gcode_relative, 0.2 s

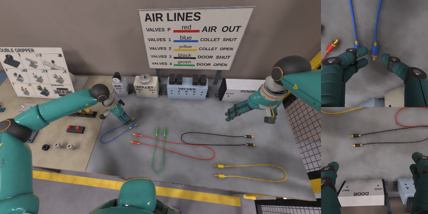R 447 -353 210, 0 0 -100, 0 100 0, 126, tips 0 -75 146, 12 74 147, -12 74 147. L 487 174 46, 6 -17 -98, 78 62 -6, 23, tips 0 20 146, 12 -19 147, -12 -19 147. Base. Camera 149 -104 732, 51 14 -85, 13 -99 -8

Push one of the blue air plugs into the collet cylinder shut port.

T2 G91 G1 X-0.3 Y-0.1 Z-5.0 A-0.3 B0.3 C0.1 S23.0
